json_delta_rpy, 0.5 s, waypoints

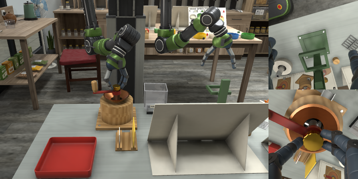R 459 -57 920, 0 0 -100, -52 85 0, 30, tips 0 -25 146, 12 22 147, -12 22 147. L 365 448 990, 0 0 -100, 36 93 0, 126, tips 0 75 145, 12 -74 147, -12 -74 147. Base. Camera 1419 -36 1356, -90 6 -43, 6 100 1

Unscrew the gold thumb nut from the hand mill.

{"right": {"position": {"x": -0.9, "y": 0.0, "z": 0.1}, "rotation": {"roll": 0.2, "pitch": -0.4, "yaw": 0.5}, "grip": 0.10, "thumb": {"thumb_x": 0.0, "thumb_y": 18.5, "thumb_z": -6.6}, "index": {"index_x": 0.0, "index_y": -12.1, "index_z": -4.2}, "middle": {"middle_x": 0.0, "middle_y": -11.2, "middle_z": -3.3}}, "left": {"position": {"x": 0.1, "y": 0.1, "z": -0.1}}}
